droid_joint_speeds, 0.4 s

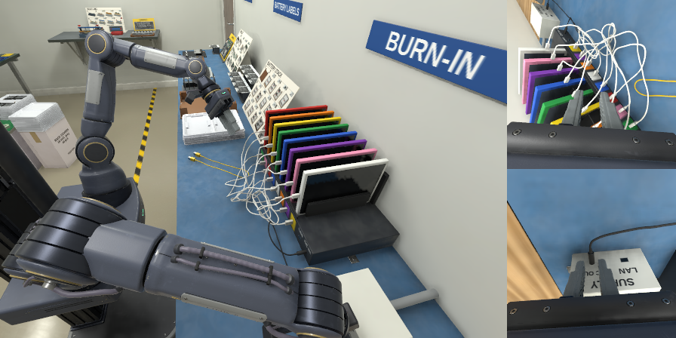R joints 22 40 -4 54 -6 58 -26, 628 -489 74, 38 -1 -93, 1 100 0, 19. L joints 22 20 38 91 5 45 36, 539 92 210, 39 -62 -68, -36 57 -74, 24. Torso joints 399. Base. Camera 432 -585 607, 20 74 -64, 97 -24 1

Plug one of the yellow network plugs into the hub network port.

[-0.01, -0.30, 0.05, 0.32, 0.06, -0.04, -0.02, 0.78, -0.24, -0.37, -0.28, 0.29, -0.35, -0.07, 0.78, 0.76, 0.000, 0.000, 0.000, 0.000]
